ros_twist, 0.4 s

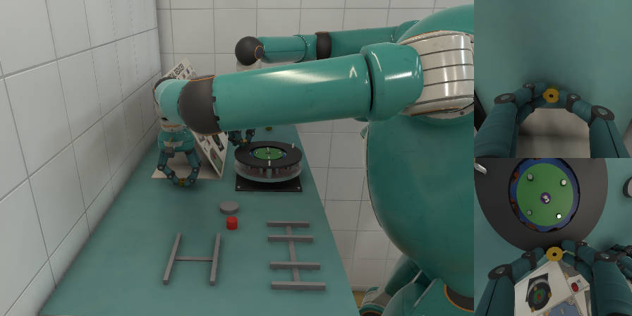R 472 -34 94, 3 6 -100, 17 98 7, 27, tips 0 -23 146, 12 21 146, -12 21 147. L 573 123 19, 0 -10 -100, 93 36 -4, 15, tips 0 16 144, 12 -16 146, -12 -17 146. Base. Camera 41 829 452, 43 -81 -39, -89 -46 0

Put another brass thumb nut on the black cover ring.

right_twist: {linear: {x: 0.004, y: -0.003, z: 0.002}, angular: {x: -0.04, y: -0.05, z: 2.23}}
right_gripper: {position: 0.026}
right_thumb: {thumb_x: 0.000, thumb_y: 0.000, thumb_z: 0.000}
right_index: {index_x: 0.000, index_y: 0.000, index_z: 0.000}
right_middle: {middle_x: 0.000, middle_y: 0.000, middle_z: 0.000}
left_twist: {linear: {x: 0.000, y: 0.000, z: 0.000}, angular: {x: 0.00, y: 0.00, z: 0.00}}
left_gripper: {position: 0.001}
left_thumb: {thumb_x: 0.000, thumb_y: 0.000, thumb_z: 0.000}
left_index: {index_x: 0.000, index_y: 0.000, index_z: 0.000}
left_middle: {middle_x: 0.000, middle_y: 0.000, middle_z: 0.000}
cmd_vel: {linear: {x: 0.000, y: 0.000}, angular: {z: 0.000}}
